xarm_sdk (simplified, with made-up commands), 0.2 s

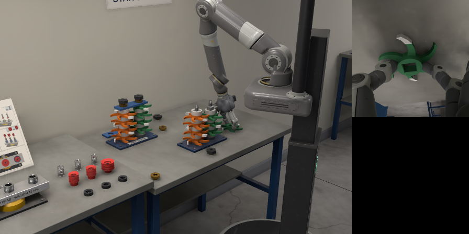R 308 -230 26, -20 -24 -95, 71 -70 3, 46, tips 0 -36 175, 30 115 165, 0 33 177, -30 115 165. Base. Camera -224 1956 903, 34 -87 -35, -93 -36 1
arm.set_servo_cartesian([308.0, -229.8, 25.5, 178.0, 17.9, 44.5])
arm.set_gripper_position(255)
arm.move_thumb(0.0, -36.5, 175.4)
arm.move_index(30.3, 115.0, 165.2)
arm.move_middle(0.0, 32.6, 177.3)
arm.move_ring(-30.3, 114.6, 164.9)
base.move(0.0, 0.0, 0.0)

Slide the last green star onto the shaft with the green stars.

arm.set_servo_cartesian([308.1, -229.8, 25.4, 177.9, 17.8, 44.5])
arm.set_gripper_position(157)
arm.move_thumb(0.0, -28.1, 173.7)
arm.move_index(30.3, 109.3, 169.4)
arm.move_middle(0.0, 21.1, 174.3)
arm.move_ring(-30.3, 106.6, 169.9)
